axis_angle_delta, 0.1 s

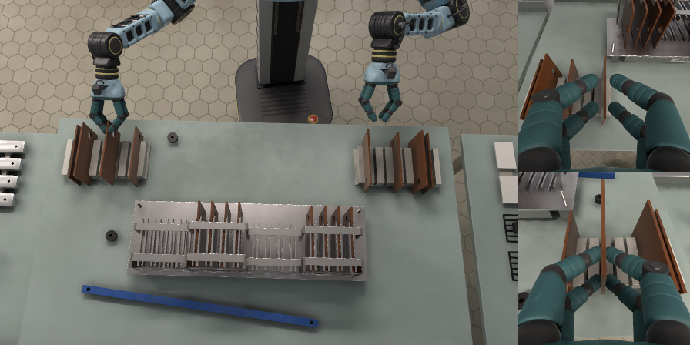R 422 -572 120, 81 -14 -57, -15 -99 2, 0, tips 19 -7 130, 19 7 130, -19 6 130, -19 -8 130. L 505 146 204, 81 -11 -57, -13 -99 0, 11, tips 19 14 131, 19 -13 131, -19 -14 131, -19 14 131. Base. Camera 961 -208 1243, -31 3 -95, 11 99 -1

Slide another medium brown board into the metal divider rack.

right position: 3.6 -0.2 5.4; rotation: -0.87 -0.49 -0.02 0.3; thumb: 0.0 2.4 -1.5; index: 0.0 -3.4 -2.5; middle: 0.0 -3.5 -2.6; ring: 0.0 3.5 -2.6
left position: 0.2 0.4 -5.1; rotation: 0.72 0.02 -0.70 0.2; gripper: 1.2; thumb: 0.0 0.0 -0.1; index: 0.0 0.0 0.0; middle: 0.0 0.0 0.0; ring: 0.0 0.0 0.0
base: 0.0 0.0 0.0
